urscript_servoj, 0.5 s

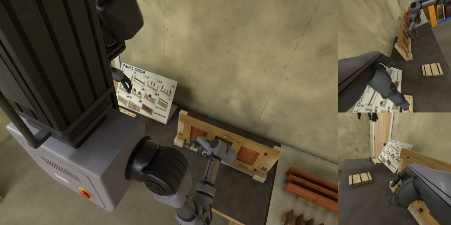R joints -1 19 107 67 -77 -27, 419 -189 161, -17 46 -87, 74 64 19, 13, tips 15 27 124, 22 66 126, 5 44 74, -11 40 66, -27 38 60. L joints 22 41 107 -107 96 143, 440 260 374, 0 1 -100, -50 87 1, 96, tips 15 12 123, 26 -105 124, 5 -106 125, -16 -106 122, -40 -102 103. Torso joints 730. Base. Camera -195 -339 1141, 60 29 -74, 45 -89 2
servoj([-0.0198, 0.3264, 1.8675, 1.1691, -1.3504, -0.4735]) # right
rq_move(221) # right
set_thumb([0.015, 0.027, 0.124]) # right
set_index([0.022, 0.066, 0.126]) # right
set_middle([0.005, 0.044, 0.074]) # right
set_ring([-0.011, 0.040, 0.066]) # right
set_little([-0.027, 0.038, 0.060]) # right
servoj([0.3755, 0.7146, 1.8699, -1.8672, 1.6783, 2.4896]) # left
rq_move(0) # left
set_thumb([0.015, 0.012, 0.123]) # left
set_index([0.026, -0.105, 0.124]) # left
set_middle([0.005, -0.106, 0.125]) # left
set_ring([-0.016, -0.106, 0.122]) # left
set_little([-0.040, -0.102, 0.103]) # left
set_torso([0.730])
set_base([0.000, 0.000, 0.0000])

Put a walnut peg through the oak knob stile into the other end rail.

servoj([-0.0199, 0.3237, 1.8673, 1.1679, -1.3504, -0.4726]) # right
rq_move(220) # right
set_ring([-0.011, 0.040, 0.065]) # right
set_little([-0.027, 0.038, 0.059]) # right
servoj([0.3756, 0.7177, 1.8690, -1.8652, 1.6778, 2.4887]) # left
set_base([0.000, 0.050, -0.0001])
